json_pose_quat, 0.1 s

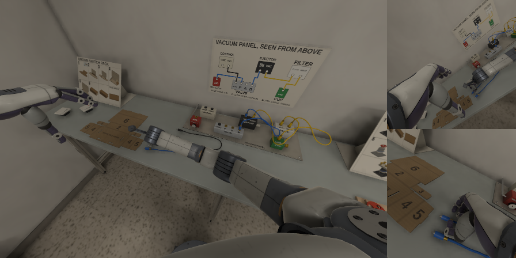R 657 100 16, 13 35 -93, 94 -34 0, 12, tips 17 28 107, 17 66 108, 7 44 74, -10 40 66, -22 39 59. L 459 220 377, 26 -22 -94, -72 60 -34, 96, tips 15 12 123, 21 -106 124, 4 -106 125, -13 -107 122, -28 -104 102. Base. Head -13 46. Camera 129 -18 616, 68 -16 -72, -23 -97 0
{"right": {"position": [0.657, 0.100, 0.016], "rotation": [0.108, -0.802, -0.566, -0.155], "gripper": 0.012, "thumb": [0.017, 0.028, 0.107], "index": [0.017, 0.066, 0.108], "middle": [0.007, 0.044, 0.074], "ring": [-0.010, 0.040, 0.066], "little": [-0.022, 0.039, 0.059]}, "left": {"position": [0.459, 0.220, 0.377], "rotation": [0.073, -0.416, 0.892, -0.159], "gripper": 0.096, "thumb": [0.015, 0.012, 0.123], "index": [0.021, -0.106, 0.124], "middle": [0.004, -0.106, 0.125], "ring": [-0.013, -0.107, 0.122], "little": [-0.028, -0.104, 0.102]}, "base": [0.000, 0.000, 0.000], "head": [-0.234, 0.801]}

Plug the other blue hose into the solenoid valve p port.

{"right": {"position": [0.661, 0.105, 0.004], "rotation": [0.108, -0.803, -0.566, -0.156], "thumb": [0.017, 0.029, 0.107], "middle": [0.007, 0.044, 0.073], "little": [-0.021, 0.039, 0.059]}, "head": [-0.232, 0.801]}
